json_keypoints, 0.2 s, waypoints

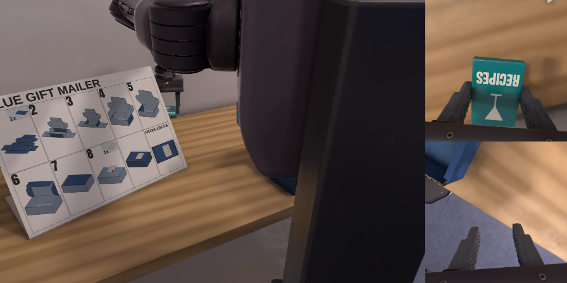R 421 -297 127, 0 0 -100, 94 -34 0, 40. L 621 366 71, 0 1 -100, -18 98 0, 57. Base. Camera -427 159 498, 89 4 -46, 5 -100 1
{"right": {"points": [421.1, -296.7, 246.7, 392.6, -286.3, 126.8, 449.0, -307.0, 126.6]}, "left": {"points": [620.5, 365.3, 191.2, 613.6, 403.9, 71.4, 627.7, 328.0, 71.0]}, "base": [0.0, 0.0, 0.000]}

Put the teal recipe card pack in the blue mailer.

{"right": {"points": [421.6, -296.7, 246.5, 393.1, -286.2, 126.6, 449.4, -306.9, 126.4]}, "left": {"points": [620.9, 365.3, 190.4, 614.3, 402.1, 70.6, 627.6, 329.6, 70.2]}, "base": [0.1, -0.1, 0.000]}
